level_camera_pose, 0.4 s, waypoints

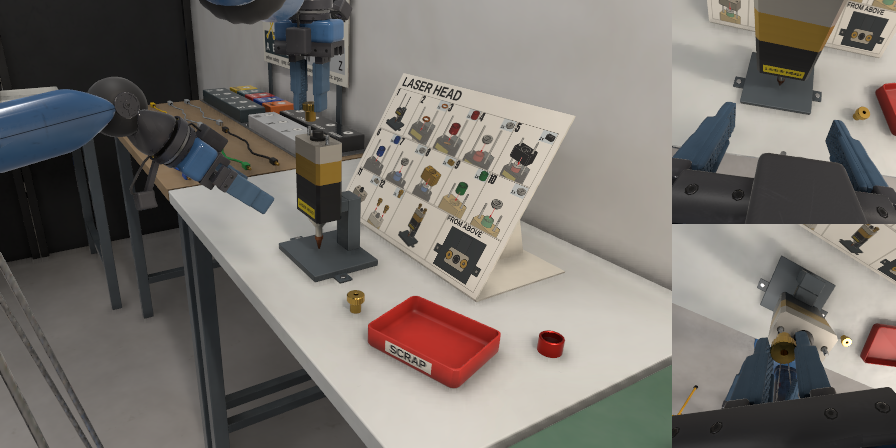R -39 189 900, 0 100 0, 92 0 -40, 25. L -130 305 811, 66 65 38, 49 0 -87, 94. Base. Camera 453, 0 40 91, 100 0 0
R490547475500600500592500460025 L467576453566565538549500413094 B500500500

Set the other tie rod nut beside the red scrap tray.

R502547464500600500543500410016
